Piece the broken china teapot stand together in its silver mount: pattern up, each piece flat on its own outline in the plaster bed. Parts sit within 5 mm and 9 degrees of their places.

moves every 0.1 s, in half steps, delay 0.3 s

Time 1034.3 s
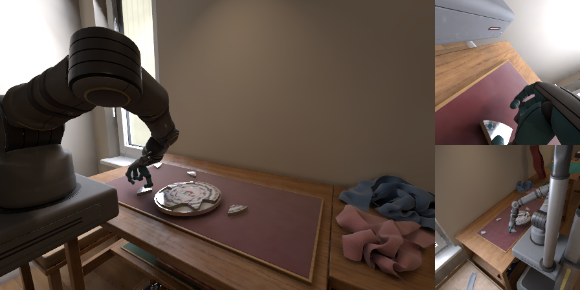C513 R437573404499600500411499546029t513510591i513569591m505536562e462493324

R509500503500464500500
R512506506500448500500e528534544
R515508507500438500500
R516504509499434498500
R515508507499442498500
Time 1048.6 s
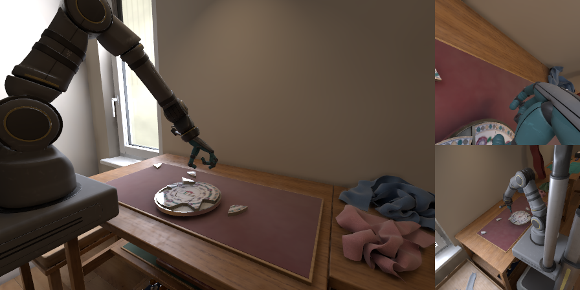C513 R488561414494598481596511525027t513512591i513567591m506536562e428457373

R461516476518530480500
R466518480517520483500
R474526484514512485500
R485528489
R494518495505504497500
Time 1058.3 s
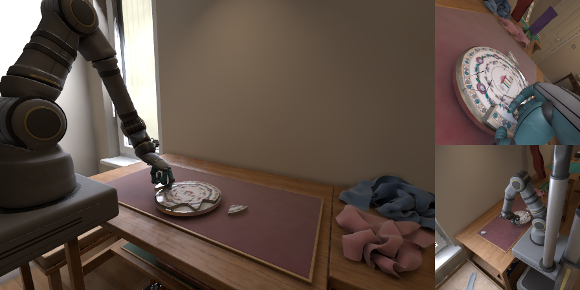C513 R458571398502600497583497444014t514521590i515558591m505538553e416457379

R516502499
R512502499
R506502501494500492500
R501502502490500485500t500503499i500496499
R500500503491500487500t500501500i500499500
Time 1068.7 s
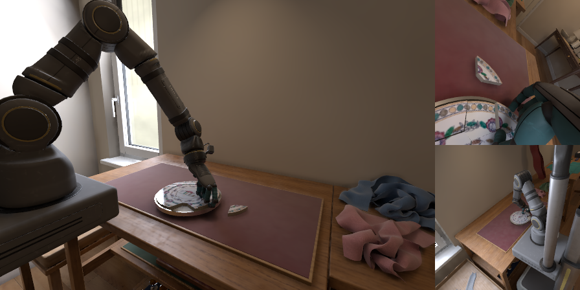C513 R494574378493600507553510416019t513517591i514561592m505537553e436463376

Rt500497500i500504500m500500501
Rm500499505
R500496500m500498506
R500484500m500499506
R503470500t500501500i500499500m500500506
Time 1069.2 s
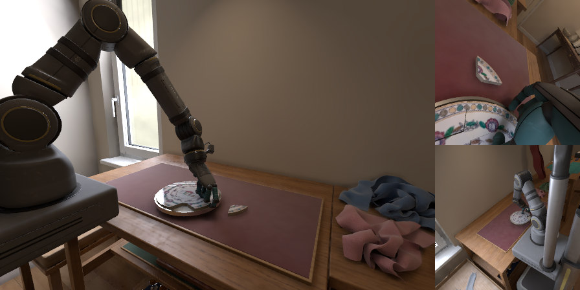C513 R494574379493599508553510416025t513513591i514565592m505537553e436463376

R522474500499500498500t500503500i500497499m500501503
R548484498495500496500t500501500i500498500m500501502
R580500496490500492500t500502499i500498499
R599510492489502491500t500500499i499500500
R591520490490502490500t500499500
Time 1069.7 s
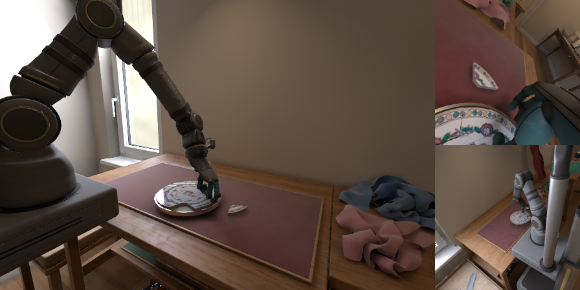C513 R496570378494600508553510416023t513514591i514565591m505536562e435461374

R570524492493500493500t500499500e544544513
R539518497
R518510497498500497500
R504502499
hold
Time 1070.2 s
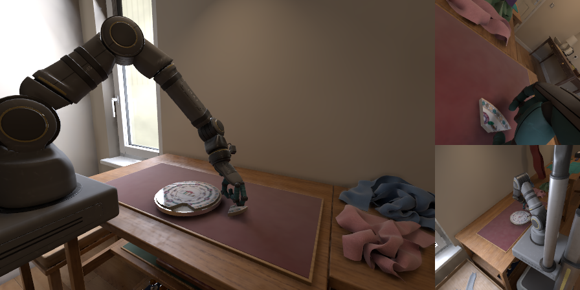C513 R514573377499600500553501415023t513514590i513564591m505537562e446471378

hold
R500510500
R498522501
R500526503
R500524503t500501500i500498500
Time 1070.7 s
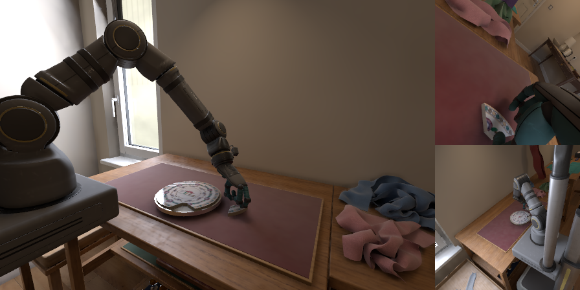C513 R515574377500600500553500415023t513514590i513564591m505537562e446472379

R501516502
R500512500t500503500i501496499m500500498
Rt500499500i500499500m500499500
Rt500502500i500498500m500499500
Rt500501501i500501501m500500501
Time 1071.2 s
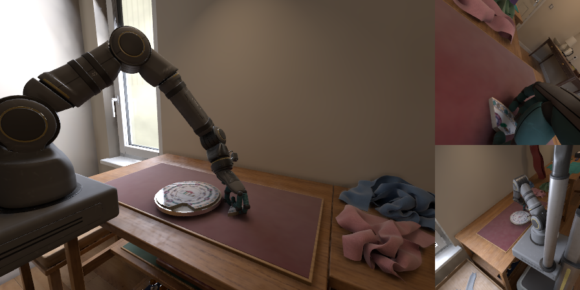C513 R515578377500600500553500415022t513515590i514562591m505537562e447474381

Rt500503500i500495500
Rt501504500
R500496500t501500500i500499500
R501492502t500502499i500499499
R501484502t500505498i501496498m500500498
R500476500t500507498i501494497m500500497
R499470498i501494498
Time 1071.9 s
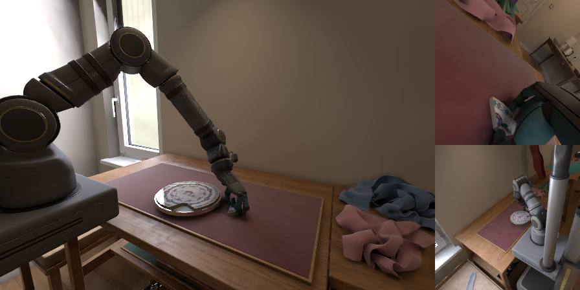C513 R515579377500600500553500415019t514517591i514560592m505536562e447475381

R500472500t500506499i501493498m500500497
R500478500
R500488500m500500497
hold
hold
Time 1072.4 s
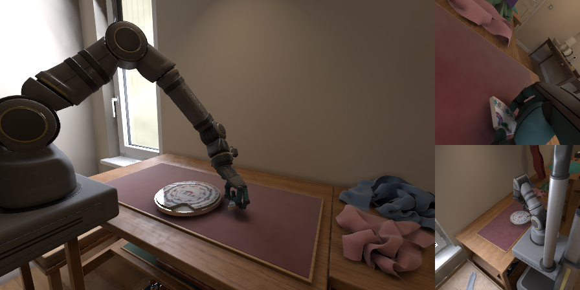C513 R515573377500600500553500415017t514518590i514559591m505537559e445471379

Rm500500498
hold
R486494498500508500500
R461486493500520500500m500501498
R427480490501536502500
R395484483503550500500
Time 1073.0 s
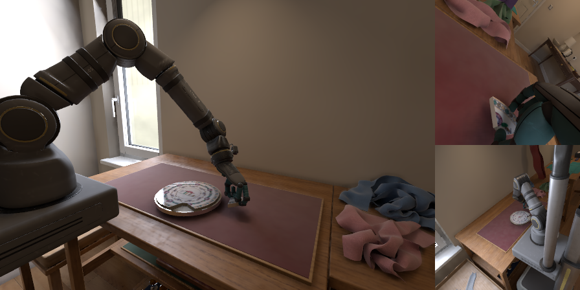C513 R514572377500600500552500414017t514518591i514559591m505537555e445471379

R374492480501560502500
R366498479500566500500
R377504481500562500500
R401508484500550503500
R436510489500534503500
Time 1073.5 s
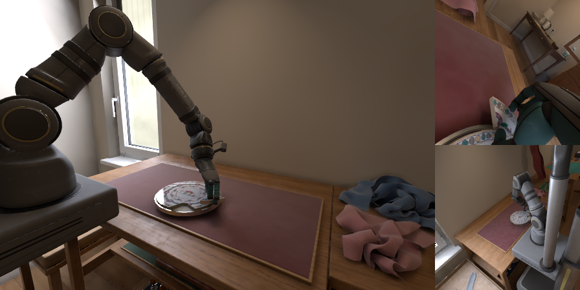C513 R495570374501600501522501402017t514518591i514559591m505538553e438465378

R467508494
hold
hold
hold
hold
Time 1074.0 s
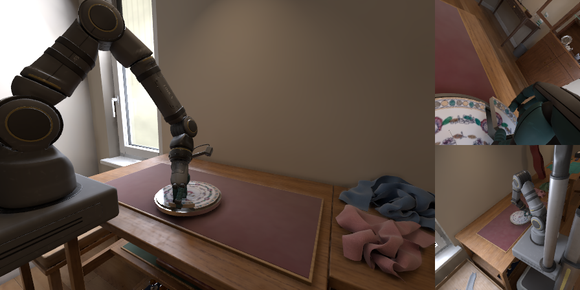C513 R478571371501600501493501400017t514518591i514559591m505538553e434462377

R500506500e507502495
R499514498
R501514504
R503508508
R504500509
R503498508503500498500
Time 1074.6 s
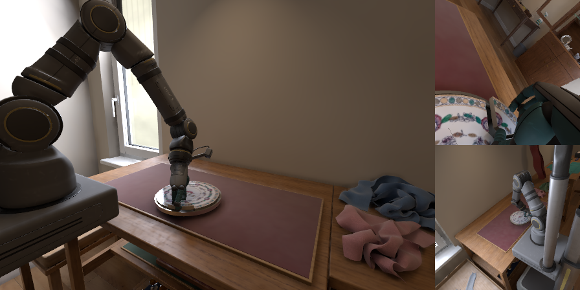C513 R478573371500600501493501400017t514518591i514559591m505538553e435463377

R502500503513500498500
R503502500522500497500t500505499i501495499
R503500498519500499500t500502500i500498500
Rt500499500i500501500
Rt500498500
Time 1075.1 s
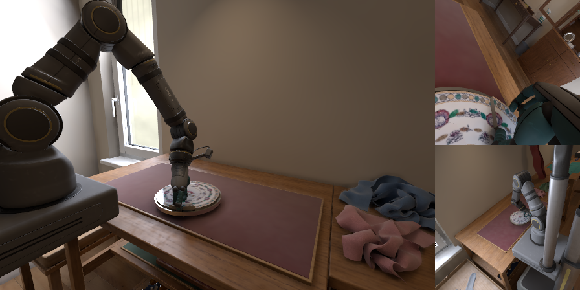C513 R478574373501600505493505400017t514518591i514559591m505538553e435463377

Rt500498499i500502499
Rt500497500i500502500
Rt500497500i500503500
Rm500499504
R500496500m500500505
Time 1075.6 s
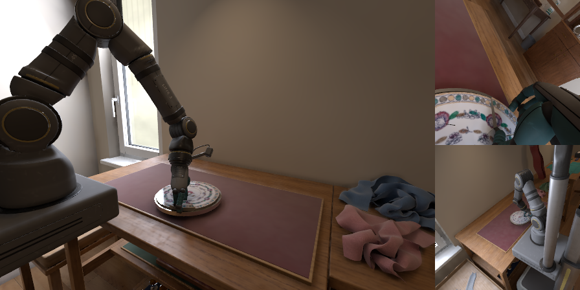C513 R478574373502599512493512401021t514516590i514562591m505538553e434461374

R500484500m500500505
R502468499m500500505
R511456485500496500500m500499504
R522446465500492500500t499498500i499503500
R534430440497486500500t499493503i499509504m500500502
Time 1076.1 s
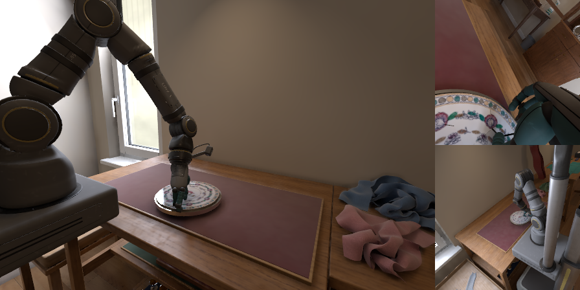C513 R478572373502599512493512401024t514514591i514564592m505537558e434461374

R543418421496482501500t499488509i499514510
R546434412496480501500t500486512i500516512
R546462409496480501500t502484509i500513508
R548486408494480499500t502488504
R549494410494480499500t500494501i500505500
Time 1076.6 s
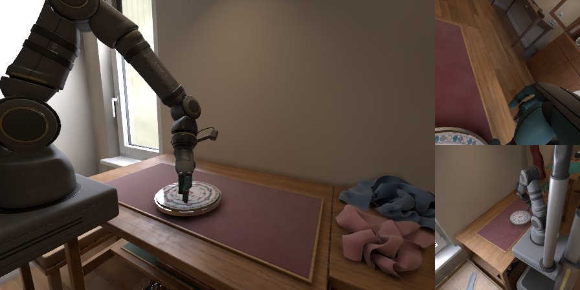C513 R485558362501599511502511401039t513505597i512576599m505537562e428455366

R549498410494480499500t498497499
R550500411494480499500
R552500410496480498500t499499500
R552498410496480498500t500499500
R549488410496480498500
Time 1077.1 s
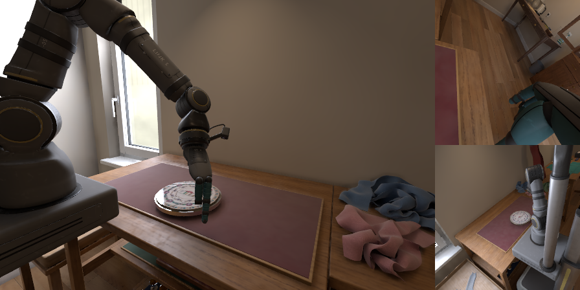C513 R496554339499600507519507402059t513490603i513588604m505537563e430455360

R546480412496478498500
R546474412496478498500
R547474411496480498500
R547476411495480496500
R547478414495480496500
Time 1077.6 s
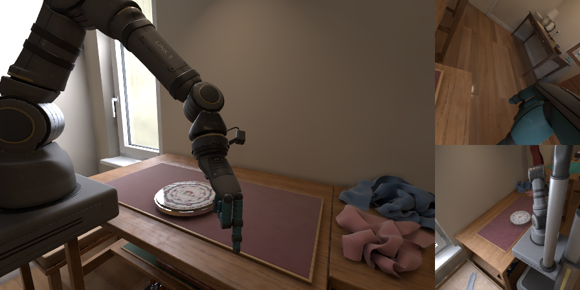C513 R506552321499600505533505406060t513489603i513588604m505537563e434456357

R544480420496480498500
R538484429496484498500
R530490445496488498500
R520496462496492498500
R511498480
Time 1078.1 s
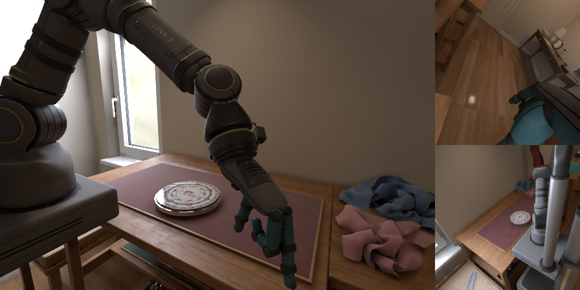C513 R516547301499600502547502412060t513489603i513588604m505537563e440459350

R504498492
hold
hold
hold
hold
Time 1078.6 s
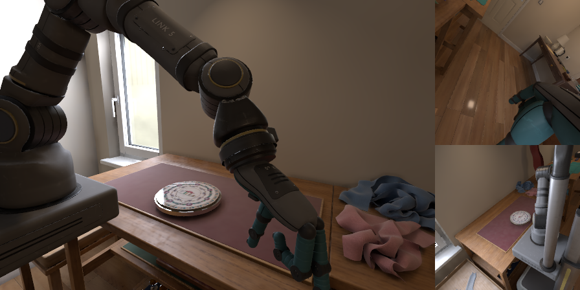C513 R519547294500600500551500414060t513489603i513588604m505537563e443461346

hold
hold
hold
hold
hold
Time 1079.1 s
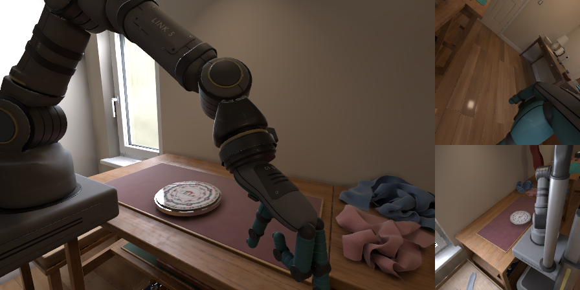C513 R519547294500600500551500414060t513489603i513588604m505537563e443461346

hold
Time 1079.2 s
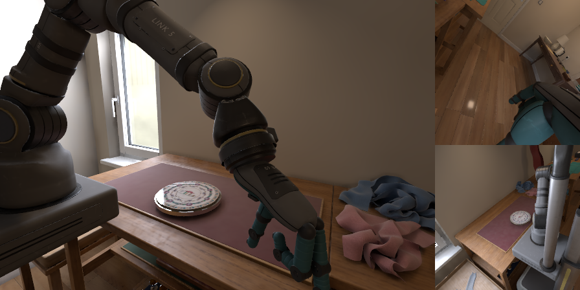C513 R519547294500600500551500414060t513489603i513588604m505537563e443461346

hold
hold
hold
hold
hold
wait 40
done
